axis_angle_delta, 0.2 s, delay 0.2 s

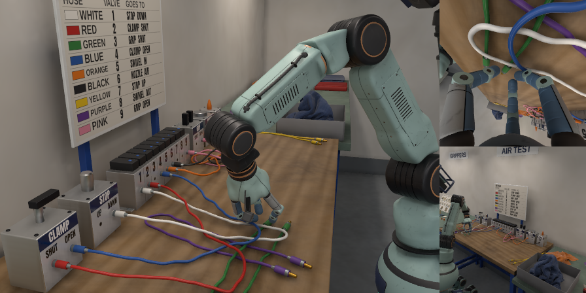R 335 193 38, -13 -48 -86, 95 -32 3, 21, tips 0 -34 147, 11 6 147, -8 5 147. Base. Camera 181 1003 461, 28 -91 -30, -96 -29 -1

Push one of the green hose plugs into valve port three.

position: -0.8 -4.3 -0.5; rotation: 0.95 -0.20 -0.23 2.2; gripper: 2.1; index: 0.0 0.0 0.0; middle: 0.0 0.0 0.0
base: 0.0 0.0 0.0
